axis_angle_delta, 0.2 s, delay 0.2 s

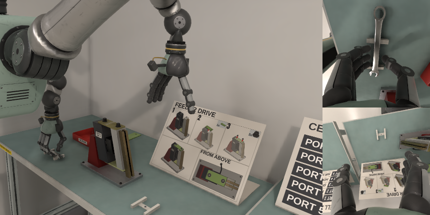R 405 -371 366, 0 0 -100, 0 100 0, 126, tips 0 -75 145, 23 74 147, 0 74 147, -23 74 147. L 307 221 30, 0 0 -100, 100 6 0, 25, tips 0 23 145, 23 -21 146, 0 -21 146, -23 -21 146. Base. Camera -239 -937 598, 70 66 -28, 70 -71 6

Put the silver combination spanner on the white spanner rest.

right position: 0.0 0.0 0.0
left position: 0.2 -0.1 -0.3; rotation: -0.84 -0.55 0.00 0.3; gripper: 2.6; thumb: 0.0 0.0 0.0; index: 0.0 0.0 0.0; middle: 0.0 0.0 0.0; ring: 0.0 0.0 0.0
base: 0.0 0.0 0.0
